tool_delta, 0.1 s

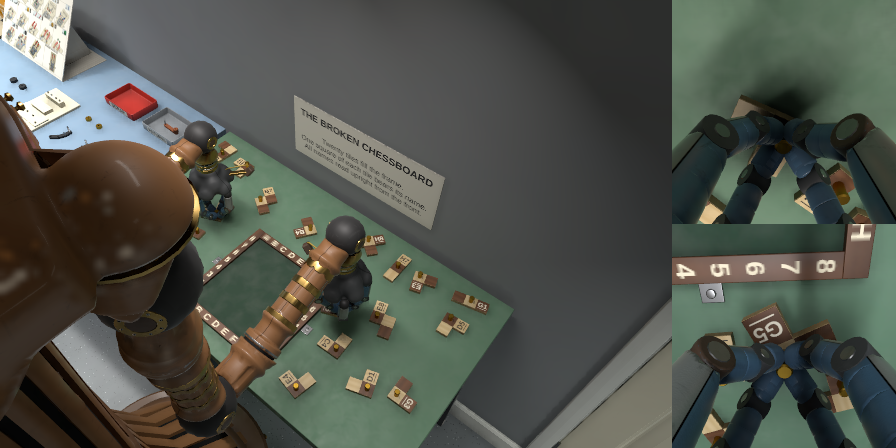R 48 1128 677, 0 100 0, 100 0 7, 7, tips 0 -13 178, 14 0 178, 0 14 178, -13 0 178. L -311 1174 1020, 0 100 0, 84 0 -54, 7, tips 0 13 179, 13 0 179, 0 -14 179, -13 0 179. Base. Camera 1202, 2 77 64, 100 -3 0

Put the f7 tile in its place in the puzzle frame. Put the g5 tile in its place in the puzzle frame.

R525460499500500455493t500510494i484500490m500484490r516500491 L500500501500500500493t500488494i483500490m501517490r517500490 B500500500
